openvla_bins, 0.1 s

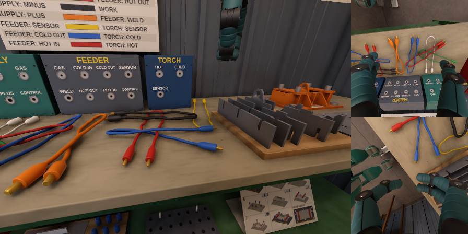R 87 -96 226, 1 92 39, 36 -36 86, 26, tips 0 -22 130, 12 21 131, -12 21 131. L -360 -142 81, -1 85 52, -100 1 -2, 126, tips 0 75 145, 12 -74 147, -12 -74 147. Base. Head 0 23. Camera 211, 0 -92 -38

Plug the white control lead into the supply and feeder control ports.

128 128 128 128 128 128 54 128 128 128 128 128 128 128 128 128 128 128 128 128 128 128 255 128 128 128 128 128 128 128 128 128 142 131 131 128 128
